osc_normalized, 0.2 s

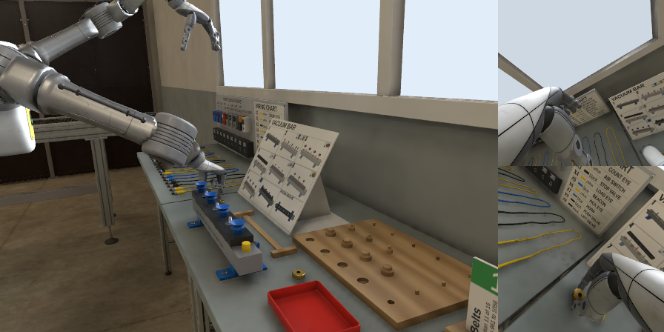R 638 -113 1, 0 0 -100, 100 6 0, 10, tips 16 33 134, 16 71 135, 7 47 72, -11 44 64. L 674 -29 506, 0 0 -100, -100 0 0, 104, tips 9 10 133, 25 -112 135, 6 -113 135, -11 -113 131. Camera 85 -1242 415, 51 82 -24, 84 -54 -5

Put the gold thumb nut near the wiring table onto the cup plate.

[0.000, 0.000, 0.000, 0.000, 0.000, 0.000, 1.00, 0.000, 0.000, 0.000, 0.000, 0.000, 0.000, 0.000, 0.000, -0.012, 0.000, 0.001, -0.006, 0.000, 0.000, 0.000, 0.000, 0.000, 0.000, -1.00, 0.000, 0.000, 0.000, 0.000, 0.000, 0.000, 0.000, 0.000, 0.000, 0.000, 0.000, 0.000]
